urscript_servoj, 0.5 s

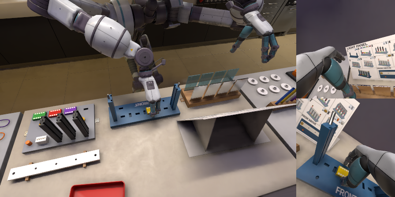R joints -7 133 37 121 66 -54 89, 736 -242 44, 3 0 -100, 98 -19 3, 48, tips 21 24 153, 30 92 155, 6 92 154. L joints 125 47 -56 111 55 -99 66, 790 200 281, 22 -8 -97, -95 -24 -20, 119, tips 21 14 152, 30 -130 154, 6 -130 154. Torso joints 281. Camera 1136 -459 669, -57 27 -78, 41 91 2
servoj([-0.1188, 2.3205, 0.6407, 2.1141, 1.1527, -0.9443, 1.5590]) # right
rq_move(152) # right
set_thumb([0.021, 0.024, 0.153]) # right
set_index([0.030, 0.092, 0.155]) # right
set_middle([0.006, 0.092, 0.154]) # right
servoj([2.1826, 0.8186, -0.9712, 1.9306, 0.9674, -1.7258, 1.1517]) # left
rq_move(0) # left
set_thumb([0.021, 0.014, 0.152]) # left
set_index([0.030, -0.130, 0.154]) # left
set_middle([0.006, -0.130, 0.154]) # left
set_torso([0.281])

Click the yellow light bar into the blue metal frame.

servoj([-0.1174, 2.3223, 0.6422, 2.1151, 1.1558, -0.9459, 1.5598]) # right
rq_move(177) # right
set_thumb([0.021, 0.030, 0.154]) # right
set_index([0.030, 0.086, 0.155]) # right
set_middle([0.006, 0.087, 0.154]) # right
